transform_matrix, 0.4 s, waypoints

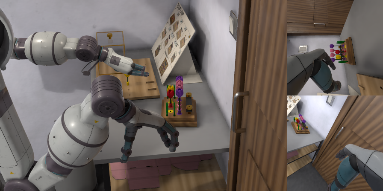R 419 -406 258, 0 0 -100, 100 0 0, 119, tips 21 -13 152, 30 130 154, 6 130 155. L 695 253 153, 81 22 -54, -32 94 -9, 29, tips 21 -24 153, 22 -92 155, 8 -55 93. Base. Camera -42 -1424 1068, 36 80 -49, 90 -42 -3
right matrix: 0.000 1.000 0.001 0.419 1.000 0.000 0.001 -0.406 0.001 0.001 -1.000 0.258; gripper: 0.119; thumb: 0.021 -0.013 0.152; index: 0.030 0.130 0.154; middle: 0.006 0.130 0.155
left matrix: -0.493 -0.320 0.809 0.695 -0.249 0.943 0.221 0.253 -0.834 -0.092 -0.544 0.153; gripper: 0.029; thumb: 0.021 -0.024 0.153; index: 0.022 -0.092 0.155; middle: 0.008 -0.055 0.093
base: 0.000 0.000 0.000

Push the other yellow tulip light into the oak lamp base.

right matrix: -0.001 1.000 -0.001 0.418 1.000 0.001 0.000 -0.406 0.000 -0.001 -1.000 0.257
left matrix: -0.594 -0.295 0.749 0.662 -0.296 0.945 0.137 0.395 -0.748 -0.141 -0.649 0.121
